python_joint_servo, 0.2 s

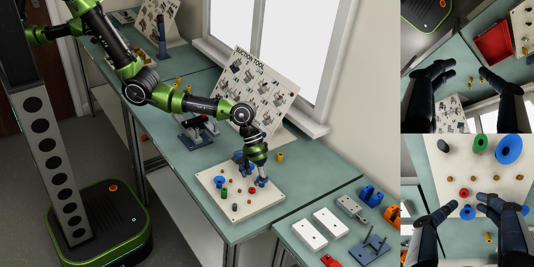R joints 51 22 68 -27 -60 -134, 405 -694 88, 0 1 -100, 0 100 1, 33, tips 0 -26 146, 12 24 146, -12 24 147. L joints -36 -34 137 -46 -83 -97, 319 163 188, 26 -6 -96, 68 71 14, 42, tips 0 30 145, 12 -29 146, -12 -29 146. Torso joints 763. Base. Camera -211 -1302 970, 43 64 -63, 83 -56 -1
right.servo_j([0.894, 0.384, 1.186, -0.477, -1.051, -2.335])
right.gripper.move(0.033)
right.move_thumb(0.000, -0.026, 0.146)
right.move_index(0.012, 0.024, 0.146)
right.move_middle(-0.012, 0.024, 0.147)
left.servo_j([-0.621, -0.598, 2.395, -0.797, -1.447, -1.688])
left.gripper.move(0.042)
left.move_thumb(0.000, 0.030, 0.145)
left.move_index(0.012, -0.029, 0.146)
left.move_middle(-0.012, -0.029, 0.146)
torso.move(0.763)
base.move(0.000, 0.000, 0.000)

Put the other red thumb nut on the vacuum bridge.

right.servo_j([0.910, 0.428, 1.047, -0.502, -0.952, -2.294])
right.move_thumb(0.000, -0.026, 0.145)
right.move_index(0.012, 0.025, 0.147)
right.move_middle(-0.012, 0.025, 0.147)
left.move_index(0.012, -0.028, 0.146)
left.move_middle(-0.012, -0.028, 0.146)
